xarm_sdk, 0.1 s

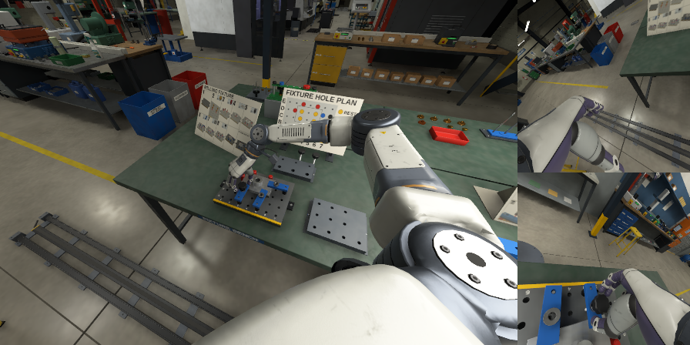R 543 -184 956, 0 -1 -100, -3 100 -1, 44, tips 15 17 124, 24 76 125, 7 77 126, -10 40 66, -21 39 60. L 412 464 1216, 0 0 -100, -100 0 0, 96, tips 15 12 123, 21 -106 124, 4 -106 125, -13 -107 122, -28 -104 102. Base. Head -28 47. Camera 121 -38 1496, 61 -32 -73, -47 -88 0
right.set_servo_cartesian([542.9, -184.4, 956.0, -179.6, -0.1, -178.0])
right.set_gripper_position(393)
right.move_thumb(15.0, 17.0, 124.3)
right.move_index(23.6, 76.3, 125.4)
right.move_middle(6.6, 76.5, 125.6)
right.move_ring(-10.3, 40.2, 65.9)
right.move_little(-21.2, 38.8, 59.5)
left.set_servo_cartesian([411.8, 463.7, 1216.2, -180.0, 0.0, -90.0])
left.set_gripper_position(850)
left.move_thumb(15.0, 12.0, 123.1)
left.move_index(21.1, -105.7, 124.2)
left.move_middle(4.0, -106.2, 125.3)
left.move_ring(-12.6, -106.9, 121.5)
left.move_little(-28.2, -104.4, 102.2)
base.move(0.0, 0.0, 0.0)
head.move(-27.8, 46.6)

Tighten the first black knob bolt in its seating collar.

right.set_servo_cartesian([543.3, -184.0, 955.7, -179.5, -0.1, -148.9])
right.set_gripper_position(394)
right.move_thumb(15.0, 16.2, 124.2)
right.move_index(23.6, 76.5, 125.4)
right.move_middle(6.7, 76.5, 125.6)
right.move_ring(-9.9, 39.9, 65.5)
right.move_little(-20.9, 38.8, 59.7)
left.set_servo_cartesian([412.3, 464.0, 1216.2, -180.0, 0.0, -90.0])
base.move(0.1, 0.0, 0.0)
